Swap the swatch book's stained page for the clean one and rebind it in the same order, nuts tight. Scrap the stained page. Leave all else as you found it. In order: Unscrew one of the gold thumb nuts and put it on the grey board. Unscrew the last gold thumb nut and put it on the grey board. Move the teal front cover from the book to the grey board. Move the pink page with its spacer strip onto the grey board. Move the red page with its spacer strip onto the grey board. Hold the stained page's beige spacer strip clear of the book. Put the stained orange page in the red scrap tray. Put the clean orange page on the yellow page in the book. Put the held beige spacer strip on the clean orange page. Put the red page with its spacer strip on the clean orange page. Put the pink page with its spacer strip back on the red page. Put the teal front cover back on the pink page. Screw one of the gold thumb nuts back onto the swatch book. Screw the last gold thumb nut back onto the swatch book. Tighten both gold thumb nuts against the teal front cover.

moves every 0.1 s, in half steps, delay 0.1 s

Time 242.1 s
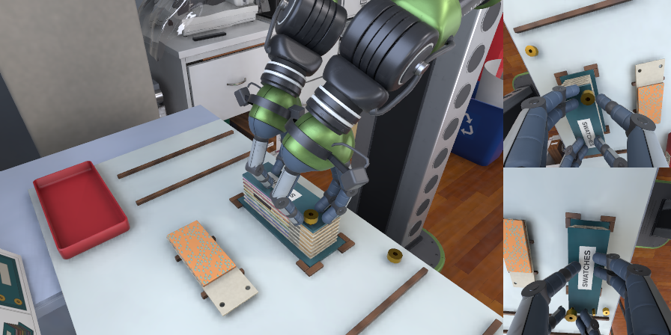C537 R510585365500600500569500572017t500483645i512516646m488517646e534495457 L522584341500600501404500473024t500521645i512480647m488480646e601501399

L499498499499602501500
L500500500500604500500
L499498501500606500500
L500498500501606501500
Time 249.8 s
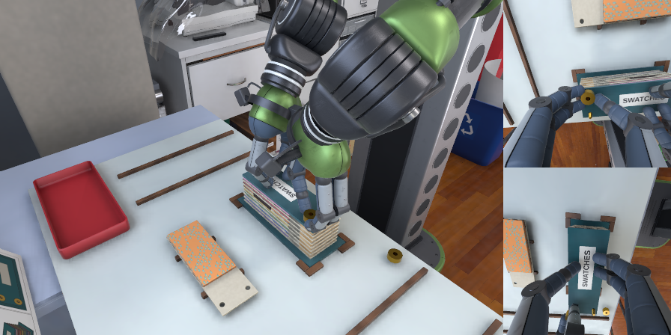C537 R510585365500600500569500572017t500482645i512516646m488517646e534495457 L522584341501600500450500587011t500518645i512488647m488491646e586498383

L500498500499394501500t500491497m500504499
L500498500499394501500t500490496i500506497m500505498
L500498500499396501500
L500498500499396501500
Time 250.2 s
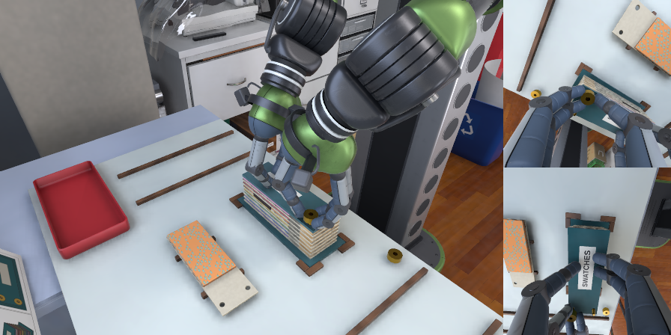C537 R510585365500600500569500572017t500482645i512516646m488517646e534495457 L522584341501600501408500539011t500518645i512489646m488492646e594501391

L501498499497396500500i500506498
L501498499497400500500
L501496499497430500500
hold
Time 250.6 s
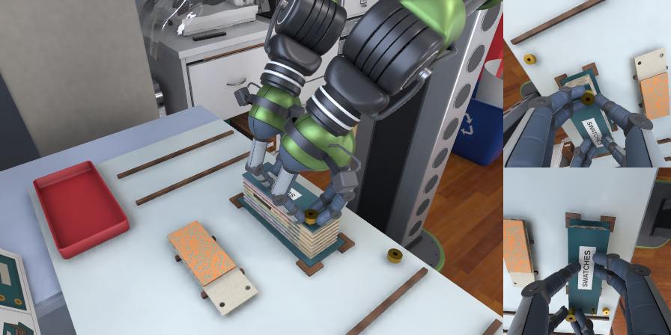C537 R510585365500600500569500572017t500483645i512516646m488517646e534495457 L521584341501600501403501477010t500518645i512489646m488492646e600501398

hold
L504496499
hold
hold
Lt500493498i500505498m500503499
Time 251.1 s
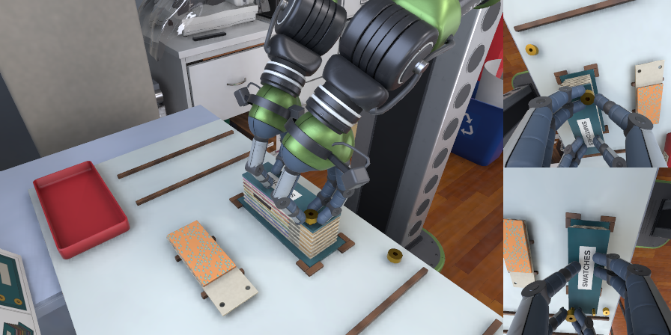C537 R510585365500600500569500572017t500483645i512516646m488517646e534495457 L521584341500600501405500468010t500518645i512488646m488492646e602501399

L504500499497508500500t500498499i500502499m500501499
L504500499499538499500t500501500i500499500m500499500
L504500499499572499500t500502500i500498500m500498500
L501498499500596500500t500503500i500496500m500496500
L501498499499606501500t500503500i500496500m500496500
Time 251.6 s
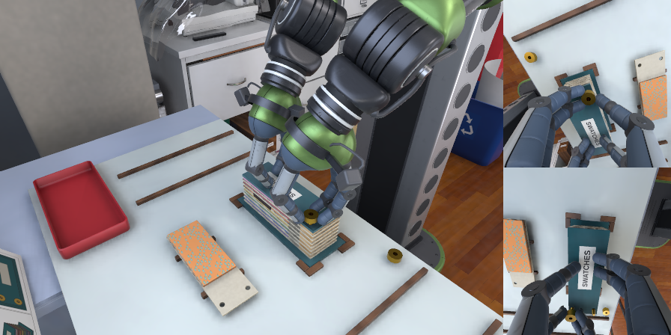C537 R510585365500600500569500572017t500482645i512516646m488516646e534495457 L522584341501600501401501487014t500520645i512487646m488491646e601501398

L500498500500608500500m500497500
L499498501500608500500t500501500i500495500m500493500
L499498501503606500500t500498500
L499498501503606500500m500494500
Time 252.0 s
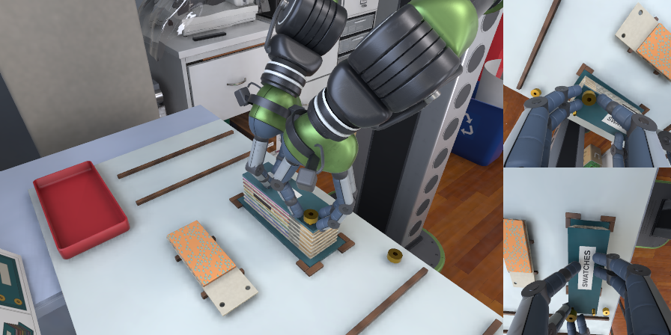C537 R510585365500600500569500572017t500482645i512516646m488516646e534495457 L522584341500600499413501549021t500523645i512483646m488486646e594501391

L500498500501606499500m500497501
L501498501500606500500
L501498501501606499500
L500498503501600499500
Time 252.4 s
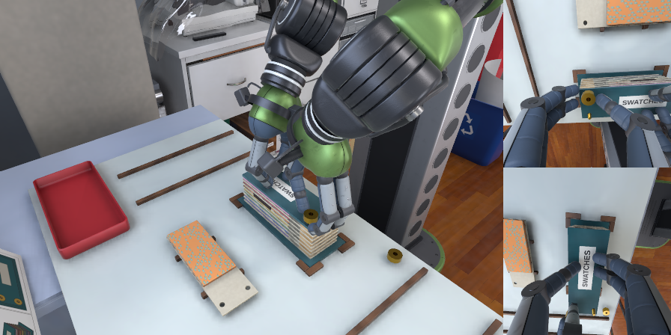C537 R510585365500600500569500572017t500482645i512516646m488517646e534495457 L522584341500600499461500592023t500521645i512480646m488480647e586498383

L500498503501568499500
L500498503501534499500
hold
hold
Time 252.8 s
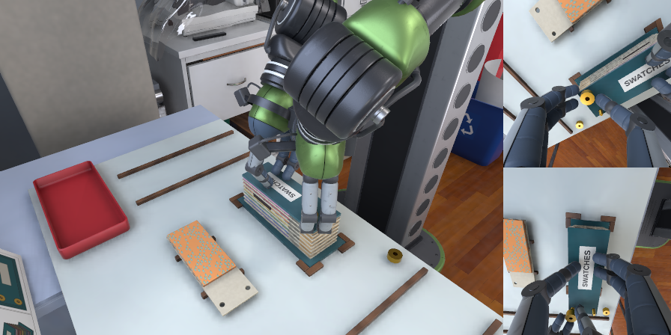C537 R510585365500600500569500572017t500483645i512516646m488517646e534495457 L522584341500600500506500600023t500521645i512480646m488480647e580496378

hold
Lt500496500i500504500m500505500
Lt500495500
Li500504500m500506500
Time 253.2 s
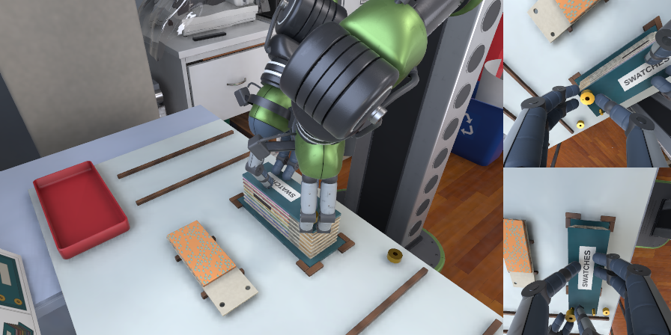C537 R510585365500600500569500572017t500483645i512516646m488517646e534495457 L521584341500600501507499600020t500519645i512482646m488482647e579496378

Lt500501500i500505500m500506500
Lt500501500m500506500
Li500505500m500506500
Li500499500m500506500
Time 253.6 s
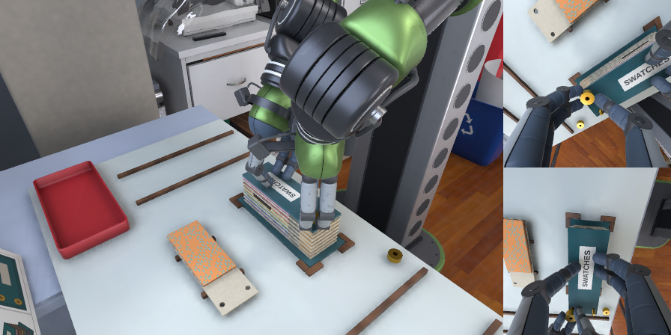C537 R510585365500600500569500572017t500483645i512516646m488517646e534495457 L521584341500600500507499600014t500519646i512486647m488489647e579496378

Lt500498499i500501499m500502499
L500498503500494500500t500494498i500504498m500504498
L500500503500464500500t500492497i500506498m500505497
L500498503497430500500t500494498i500504499
L501498501497406500500t500494498i500504499
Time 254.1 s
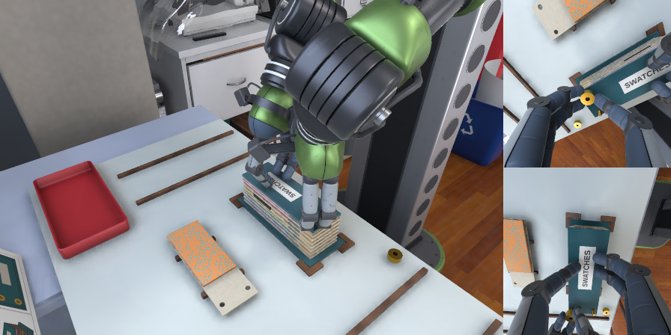C537 R510585365500600500569500572017t500483645i512516646m488517646e534495457 L521584341500600500495500600011t500517645i512487646m488490647e580496378

L501498501500396500500
L501498501501394501500
L500498500500394503500t500493498i500505499m500506498
L500498500499394501500t500492497i500505498m500506497
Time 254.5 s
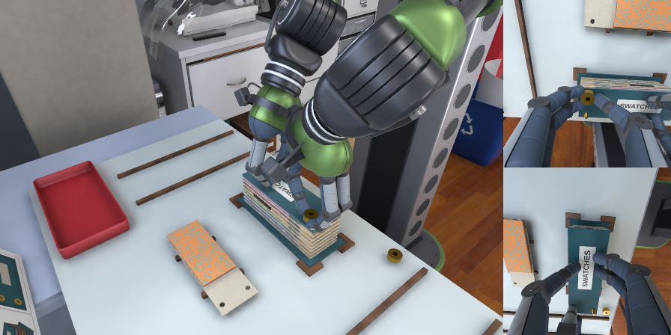C537 R510585365500600500569500572017t500483645i512516646m488517646e534495457 L522584341501600501437500578011t500517645i512488646m488491647e588499385

L501498501499396501500t500491497i500506498m500507497
L501498501499396501500i500505498
L501498501499396501500
L501498501497394500500
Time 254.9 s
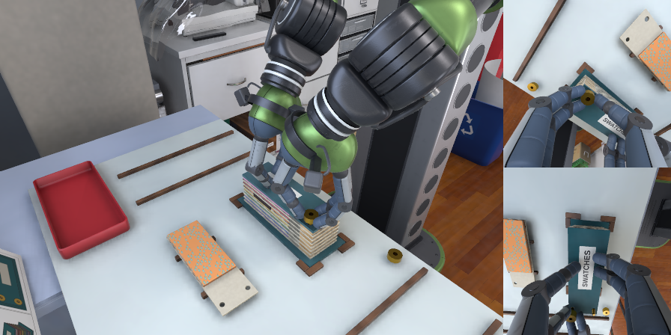C537 R510585365500600500569500572017t500483645i512516646m488517646e534495457 L522584341500600501403500524010t500517645i512488646m488491646e596501393

L501498501497400500500
L500496500499432501500
L501496501499466501500
hold
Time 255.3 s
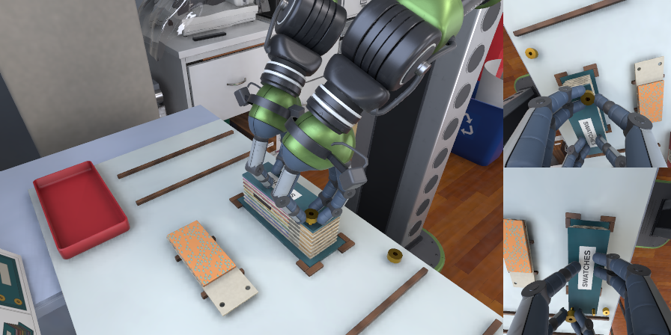C537 R510585365500600500569500572017t500482645i512516646m488517646e534495457 L521583341500600501404500471010t500517645i512489646m488491646e601501399

hold
hold
Lt500495499
Lt500496499i500503499m500504499
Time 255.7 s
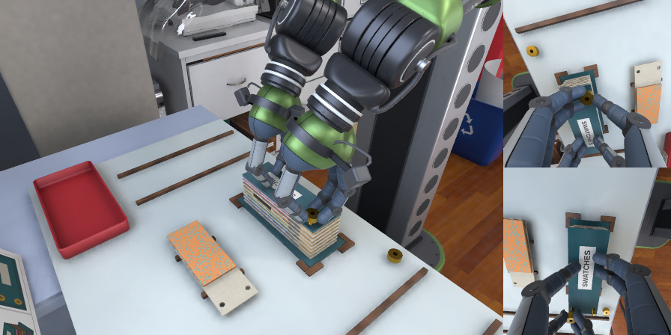C537 R510585365500600500569500572017t500483645i512516646m488517646e534495457 L522583341500600500405500469006t500515644i512489646m488492646e602501399

hold
L501498501t500496499i500502499m500503499
L501496501t500497499i500501500
L501494501t500498499m500502499
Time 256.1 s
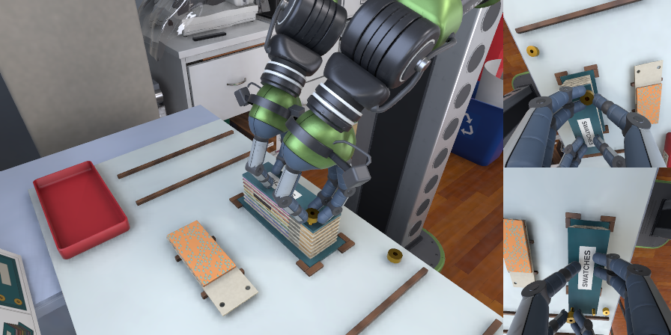C537 R510585365500600500569500572017t500483645i512516646m488517646e534495457 L522583341500600500405500469007t500515645i512489646m488492646e602501399

L501490501
L501488501m500501500
L499486501t500499500
L499486501i500501500
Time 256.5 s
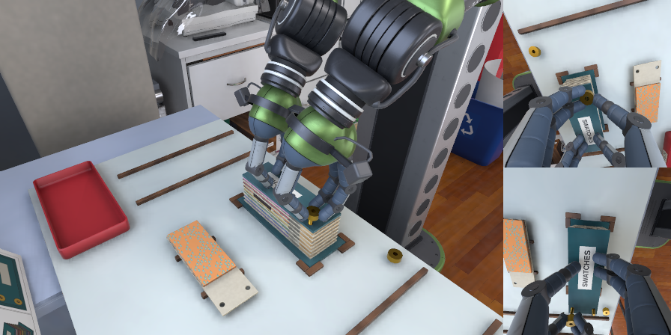C537 R510585365500600500569500572017t500483645i512516646m488517646e534495457 L522582341500600500405500469008t500515644i512489646m488492646e602501399

L501486501m500502499
L501486501t500498500m500503499
hold
Li500502499
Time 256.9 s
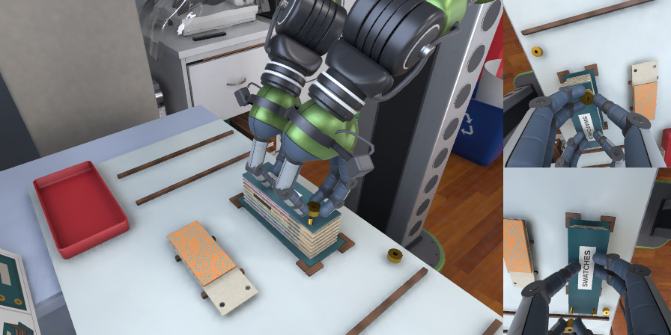C537 R510585365500600500569500572017t500483645i512516646m488517646e534495457 L522579341500600500405500469008t500516645i512489646m488492646e603501400

Lm500502499
hold
L501498501
hold
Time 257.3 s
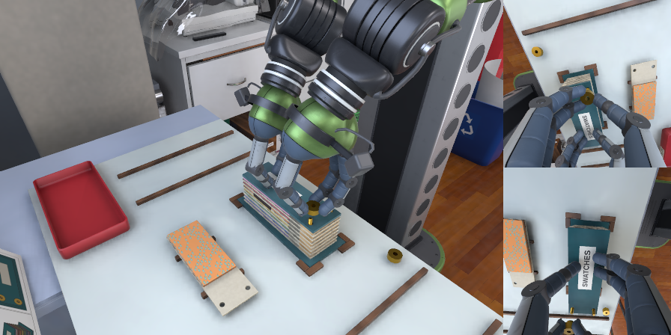C537 R510585365500600500569500572017t500483645i512516646m488517646e534495457 L522579341500600500405500469008t500516645i512489646m488492646e603501400

L506498500500504500500
L509498497500510500500
L513498496500516500500
L519498493500520500500
L523498492500524500500
